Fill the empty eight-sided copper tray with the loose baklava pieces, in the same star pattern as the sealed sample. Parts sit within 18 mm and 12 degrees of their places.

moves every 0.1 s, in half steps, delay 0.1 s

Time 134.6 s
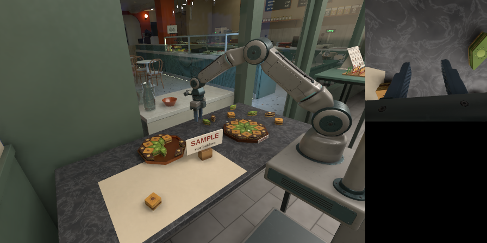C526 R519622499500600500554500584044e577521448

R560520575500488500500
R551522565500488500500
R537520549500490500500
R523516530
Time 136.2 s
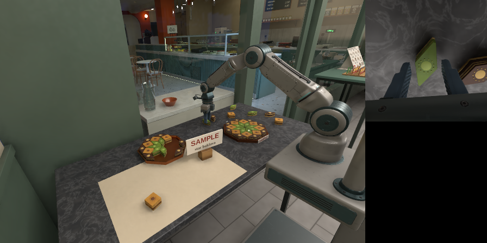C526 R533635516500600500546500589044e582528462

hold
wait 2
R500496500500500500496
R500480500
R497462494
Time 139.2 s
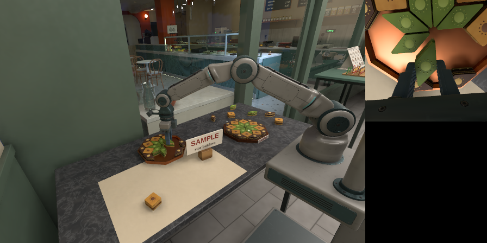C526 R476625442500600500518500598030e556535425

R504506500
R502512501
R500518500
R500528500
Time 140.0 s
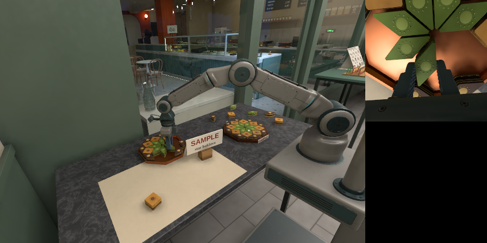C526 R476633442500600500518500598030e555538425

R498502499
hold
hold
R500500500500502500515
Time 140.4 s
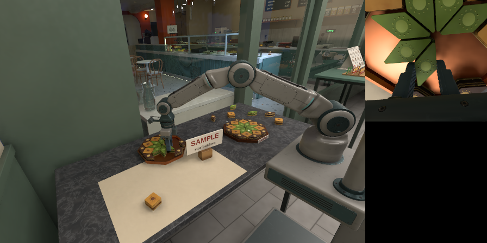C526 R476634441500600500518500598030e554539425

R500500500500502500505
R500496500
R500478500
R507462504500498500500
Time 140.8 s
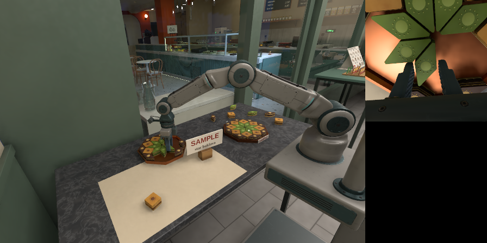C526 R476634441500600500518500598035e554539425

R534460522502494501500
R563468544501490498500e540442514
R579476560500490500500
R583482562500488500509
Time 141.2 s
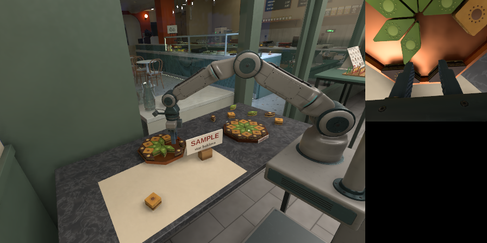C526 R482627446500600500514500599035e559531427

R587484562500488500500
R587486562501488498500
R587490562501488498500
R587492562498488499500
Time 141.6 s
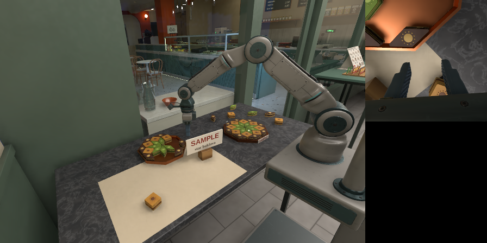C526 R503623461500600501505499600044e571519433

R588494564498488499500
R588494564500488500500
R587494562501488498500
R587494562501488498500
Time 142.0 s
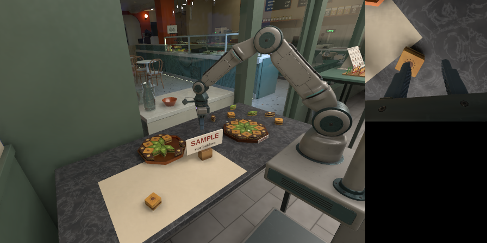C526 R522622474500600500496500600044e583511440

R586496564500488500500
R588498564500488500500
R588498564500486500500
R587498562501486498500
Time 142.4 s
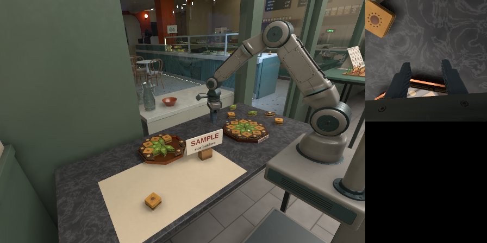C526 R541621488500600500486500599044e593507445

R587500562501488498500
R586500564500488500500
R588502564500488500500
R588502564500488500500
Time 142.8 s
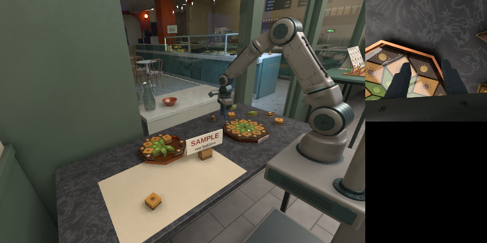C526 R559621501500600500477500597044e603505451

R587502562500488500500
R587502562501488498500
R587504562501488498500
R587506562500488500500e535510528
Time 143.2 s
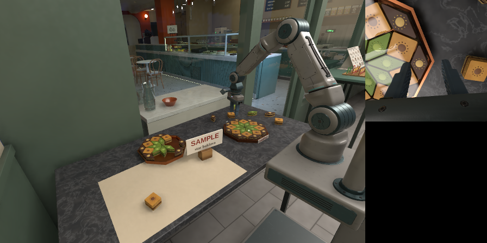C526 R576621513500600500469500595044e613506457

R589506563500488500500
R586506564500488500500
R586510564500488500500
R586512564501488498500
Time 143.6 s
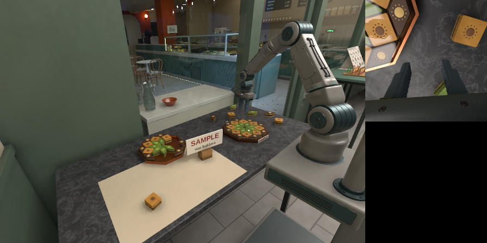C526 R597623528500600500459500591044e621508464

R584516560501490498500
R576516553500490500500
R562516542500492500500
R543514530502494501500
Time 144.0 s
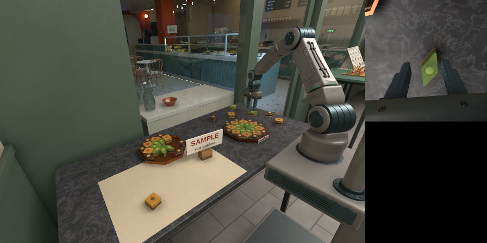C526 R614626540500600499452501588044e630514471

R521510516
hold
hold
hold
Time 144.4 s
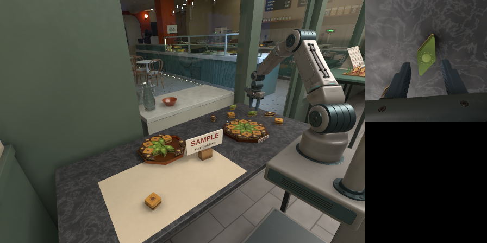C526 R618628543500600500450500587044e633516474

hold
R499520502
R499538502
R501538503
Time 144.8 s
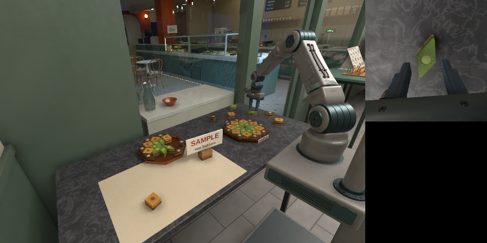C526 R618631543500600500451500587044e633517475

R500524500
R500510500
hold
hold
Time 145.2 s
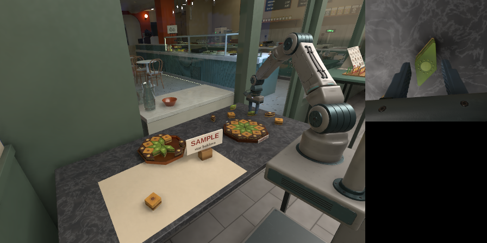C526 R618635543500600500451500587044e633520477

R500500500500500500483
hold
hold
hold
R500494500500500500496
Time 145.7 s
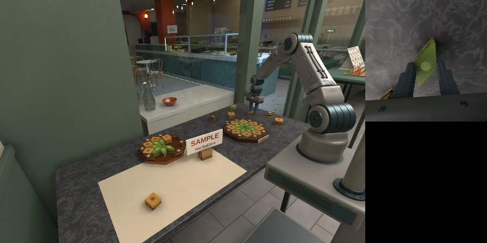C526 R618635543500600500451500587030e633520477

R500468500
R496440495
R469438477
R438456458498498499500
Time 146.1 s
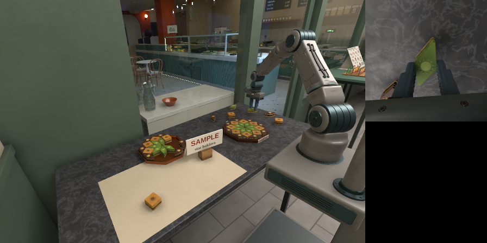C526 R617627542500600501451499587030e633517474

R415474446
R409482441500498500500
R407486440
R406488439500498500500
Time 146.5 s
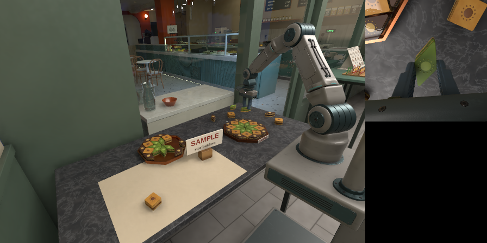C526 R599621531500600500449500586030e626510467

R406492439
R406492439
R408494438500498500500
R408494438
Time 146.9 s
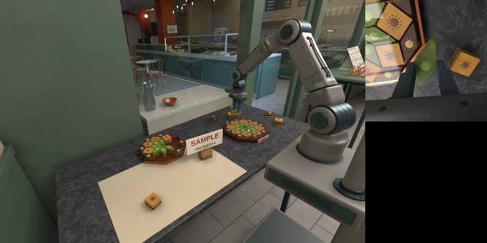C526 R582620519500600500449500586030e617507460

R406496437499498502500
R406496439497498501500
R406498439
R406498439500498500500
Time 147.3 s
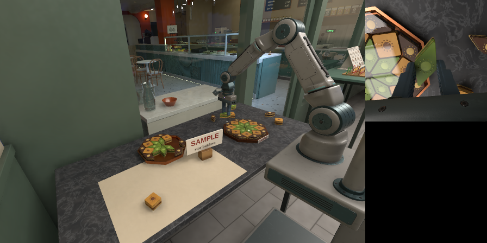C526 R562619506500600500448500585030e608506455

R408498438
R408498438500498500500
R407500440
R406500439499498502500e445516476
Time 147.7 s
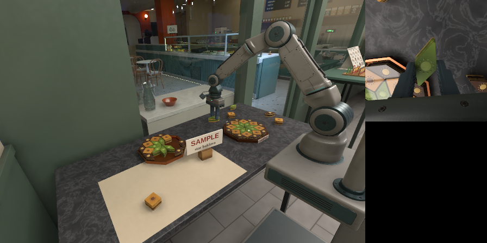C526 R539619492501600500446500584030e598508451

R406500437e445518476
R406502437500498500500
R407502440
R407504440
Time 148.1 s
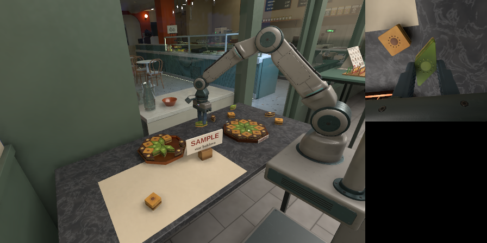C526 R519619479501600500445501584030e586512446

R408504438501498503500
R408506438
R407508440500498500500
R407510440500498500500
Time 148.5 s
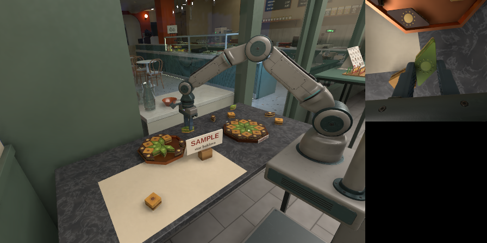C526 R499620465500600500444500583030e575519442

R411512442
R420514446
R438520458
R459522471500498500500
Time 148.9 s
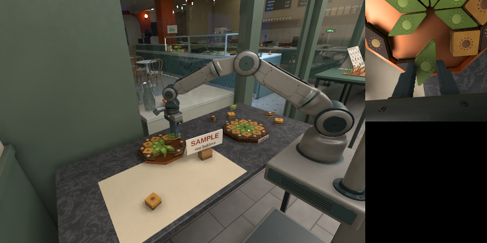C526 R481623454500600500444500583030e562532436

R480514487
R493504496
hold
hold
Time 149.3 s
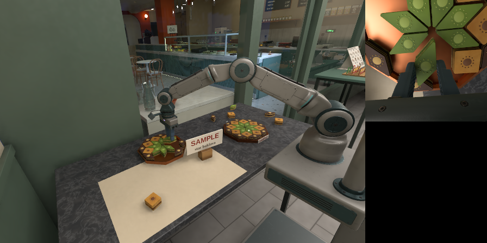C526 R477625451500600500443500582030e558538434

hold
R503500499
R503502499
R503508499
R503518499
R500530500
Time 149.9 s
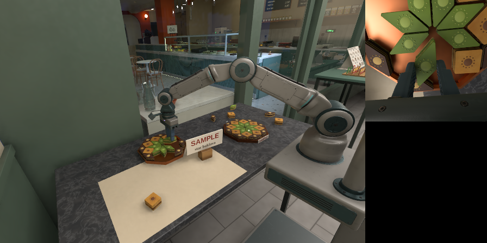C526 R477626451500600500443500582030e558537434

R500536500
R499530497
R500520496
R499508497
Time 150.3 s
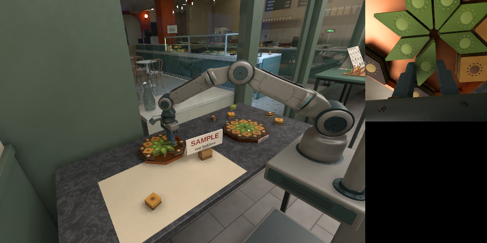C526 R477633451501600500443500582030e556540435

hold
hold
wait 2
R500500500500500500514
R500500500500500500505
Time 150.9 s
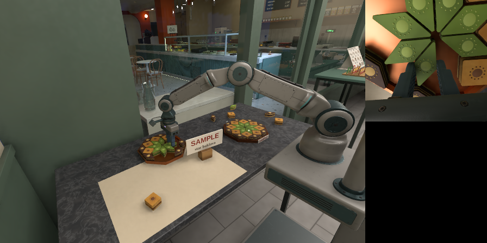C526 R477634450500600500443500582030e556541434

hold
hold
R500488500
R500468500
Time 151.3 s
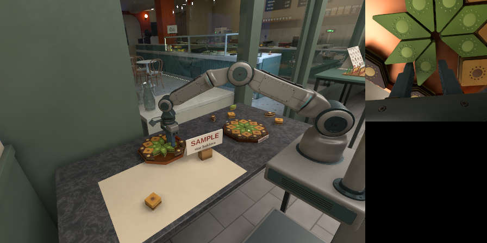C526 R477634450501600500443500582035e556541434

R516458517499502502500
R542464545499504502500
R562472571500506500500
R571478580500506500500
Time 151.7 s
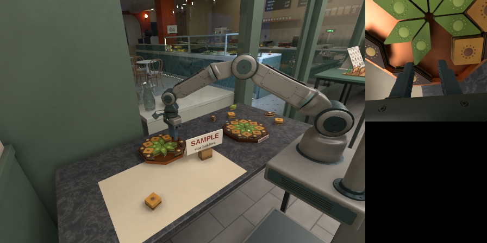C526 R482626456500600500445500583035e560535436

R574484582500506500509
R576488583500506500500
R576490583500506500500
R576492583499506497500
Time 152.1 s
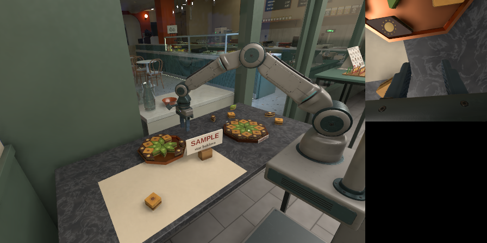C526 R498623474499600500448499586044e571526444

R573492584499506497500
R573494584500506500500
R576494583500506500500
R576494583500506500500
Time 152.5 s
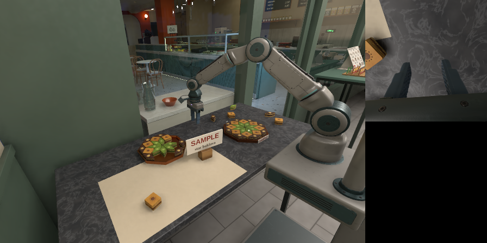C526 R514622492500600500452500588044e580521452

R573496584500506500500
R573498584500506500500
R576500583501506498500
R576500583501506498500
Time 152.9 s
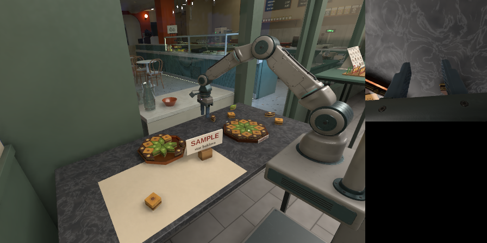C526 R530621510500600500456500590044e589520460

R576500583500506500500
R575500585500506500500
R575502585500508500500
R573504584500508500500
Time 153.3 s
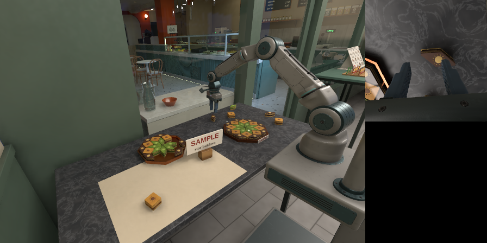C526 R545621525500600500460500592044e597522468

R576504583500506500500
R576504583502506501500
R574506582502506501500
R574508582501506498500
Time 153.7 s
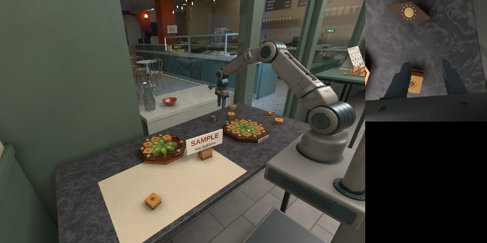C526 R563622545499600500465500594044e605527476

R575510585501506498500
R576512583500506500500
R573514579500506500500
R570516578500506500500
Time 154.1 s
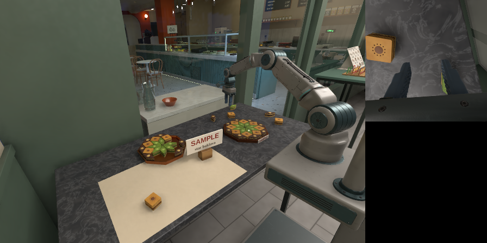C526 R579624563500600499469500595044e611537485

R559518567502506501500
R545518551
R529512531501502498500
R511506513
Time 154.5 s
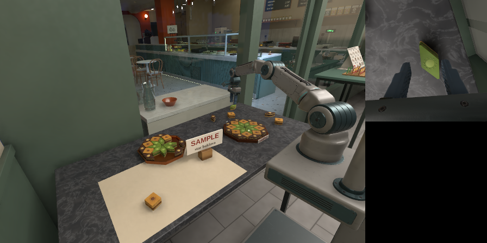C526 R590628576500600500472500596044e616552493

hold
hold
hold
hold
R499518502
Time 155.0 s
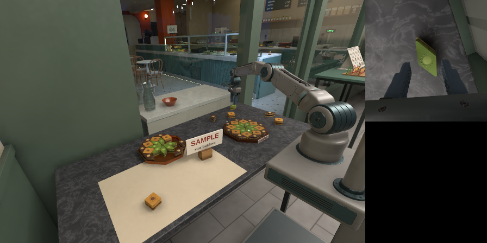C526 R591628576500600500472500596044e616554494

R499532502
R499534502500502500500
R500522500
R498510499
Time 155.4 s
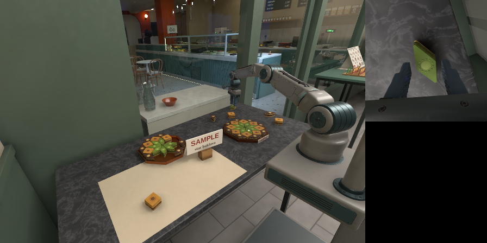C526 R591633577500600500473500596044e616557494

hold
hold
R500500500500500500483
hold
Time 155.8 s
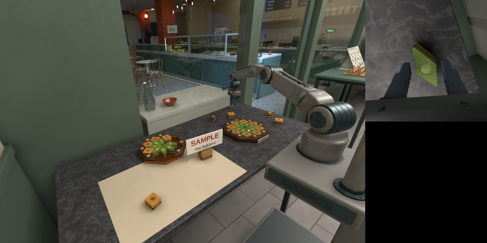C526 R591635577500600500473500596044e616558494

hold
hold
R500496500
R500480500500500500496
R496460495
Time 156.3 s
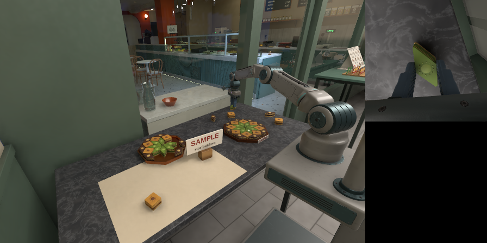C526 R591634577500600500473500596030e616558495

R472458472502496501500
R444466443500494500500
R427472428500494500500
R425478424500494500500
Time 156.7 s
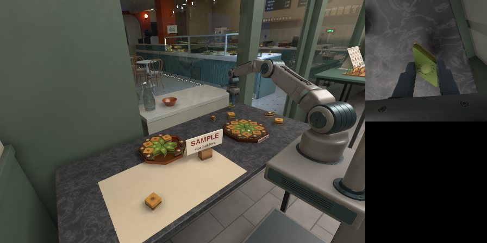C526 R587628573500600500472500596030e614547490

R424482421499494502500
R422484421497494501500
R422486421498494499500
R422490421500494500500
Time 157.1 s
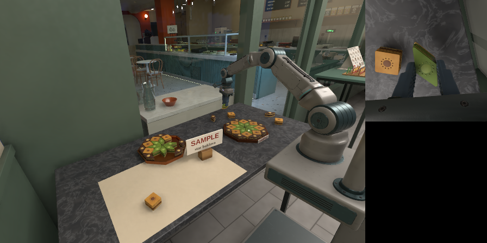C526 R568623554500600500467500594030e608534482

R422490421500494500500e460466456
R422490421500494500500
R422492421500494500500
R422492421498494499500
